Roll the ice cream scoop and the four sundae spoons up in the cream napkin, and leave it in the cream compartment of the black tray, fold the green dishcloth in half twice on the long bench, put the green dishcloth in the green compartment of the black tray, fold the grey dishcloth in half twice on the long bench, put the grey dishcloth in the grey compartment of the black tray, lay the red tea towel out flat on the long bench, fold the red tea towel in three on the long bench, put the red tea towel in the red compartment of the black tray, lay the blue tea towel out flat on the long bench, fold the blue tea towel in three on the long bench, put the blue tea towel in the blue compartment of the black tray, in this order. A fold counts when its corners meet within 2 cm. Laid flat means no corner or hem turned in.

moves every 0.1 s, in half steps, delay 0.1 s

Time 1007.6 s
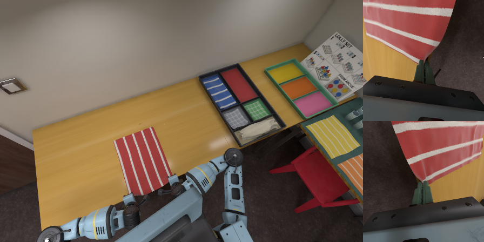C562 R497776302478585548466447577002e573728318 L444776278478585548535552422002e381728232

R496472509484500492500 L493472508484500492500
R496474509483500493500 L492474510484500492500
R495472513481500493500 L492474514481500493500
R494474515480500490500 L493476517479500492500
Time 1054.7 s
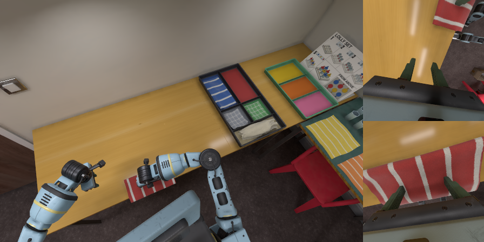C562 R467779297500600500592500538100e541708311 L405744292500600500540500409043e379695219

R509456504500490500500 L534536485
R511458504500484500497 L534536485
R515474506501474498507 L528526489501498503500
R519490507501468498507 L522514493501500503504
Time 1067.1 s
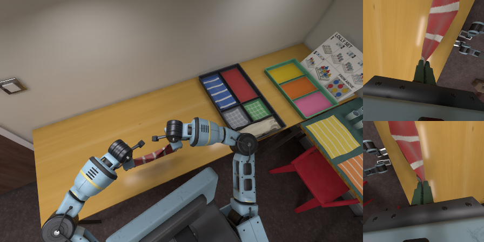C562 R499731339496599510458489590003e575690324 L447731316495599510542511410003e405686246

B516465504
B517464504
B517463504
B517462504
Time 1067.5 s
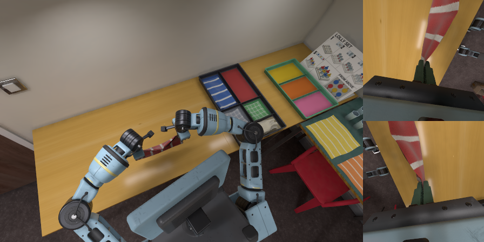C562 R508731352495599510457489590003e585690338 L456731328495599510543511410003e415686257

B517461505
B518461505
B518461504
B518462504
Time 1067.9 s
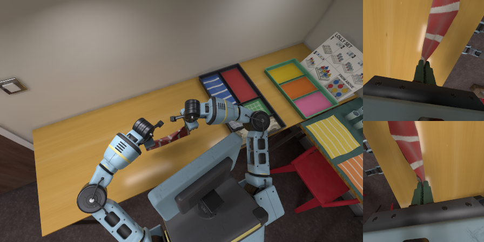C562 R518731366495599510456489589003e595690352 L467731341495599509544511411003e427686269

B517463504
B517464504
B516465504
B515466504
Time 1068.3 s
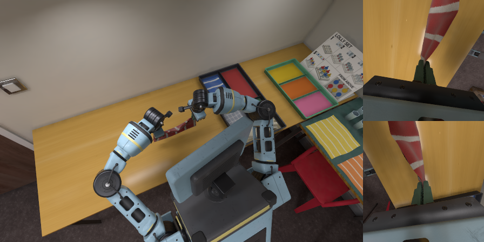C562 R528731379495599510455489589003e605690367 L477731354495599509546511412003e438686282

B514468504
B513471504
B512474503
B511476502
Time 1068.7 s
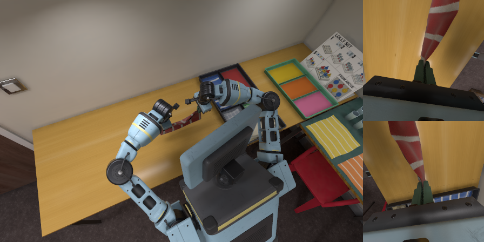C562 R535731390495599510454489588003e613690379 L485731364495599509547511412003e447686292

B510479502
B509482502
B507485502
B505488502
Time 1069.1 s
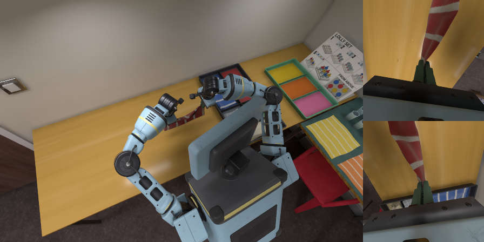C562 R540731398495599510453489588003e618690388 L490732371495599509547511412003e453686300

B504491501
B502495500
hold
B500498501
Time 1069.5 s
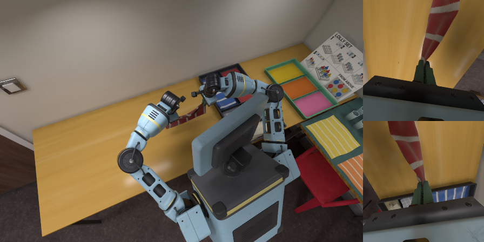C562 R542731401495599510453489588003e621690392 L492732374495599509547511413003e456686303

B501494502
B502490502
B503486502
B503483503
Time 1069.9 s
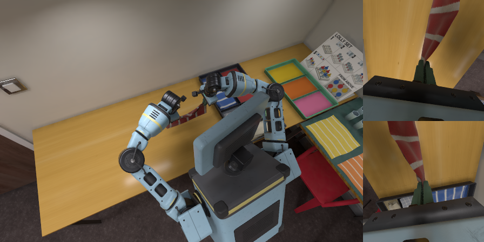C562 R544731402495599510453489587003e622690393 L494731375495599509548511413003e457686304

B503480504
B504477504
B504473505
B504471506
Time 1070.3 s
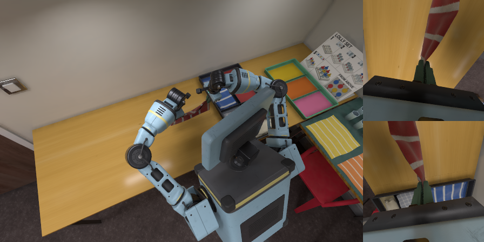C562 R550731407495599510452489587003e627690399 L500731380495599509549511413003e464686308

B505469506
B506467506
B506465507
B506464507
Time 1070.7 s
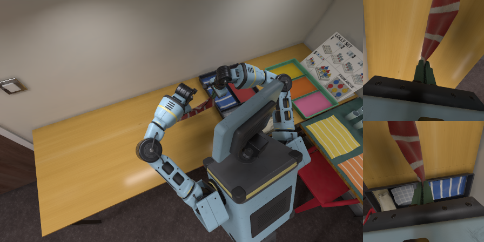C562 R558731415495599510450489586003e636690408 L509731387495599509550511414003e474686314

B506463507
B506462507
B506461507
B506461507
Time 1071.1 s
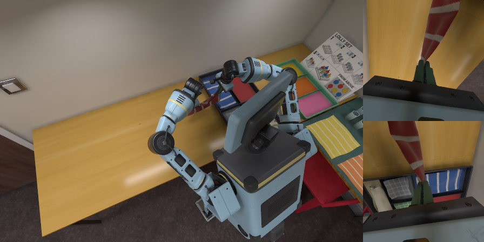C562 R568731425494599509448489585003e646690419 L520731396494599509552511415003e486686322

B506461508
B506462508
B506464507
B506465506
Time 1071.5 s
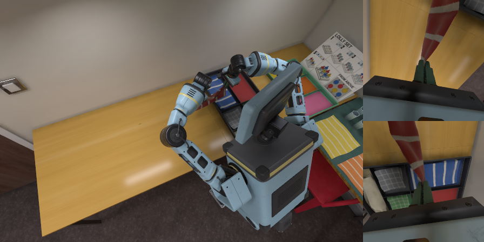C562 R578731435494599509446489584003e656690431 L530731405494599509554511417003e498686330

B506467506
B505468506
B505471506
B504473505
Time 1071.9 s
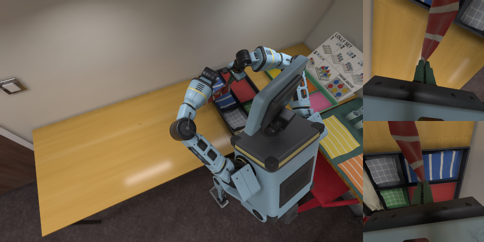C562 R587731444494599509445489583003e665690442 L539732413494599509556511418003e509686338

B504476504
B503480504
B503483504
B502486503
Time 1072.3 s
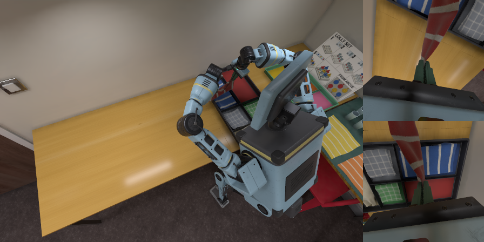C562 R592731451494599509444489582003e671690449 L545732418494599508557511418003e516686343

B502489502
B501493501
hold
hold
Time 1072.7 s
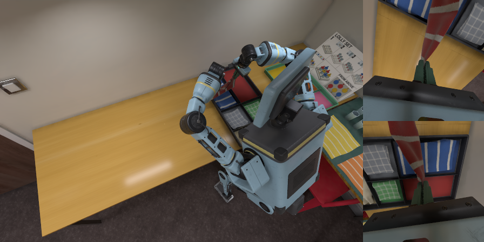C562 R595731453494599509443489582003e673690453 L548732421494599508557511419003e520686346

hold
hold
hold
hold
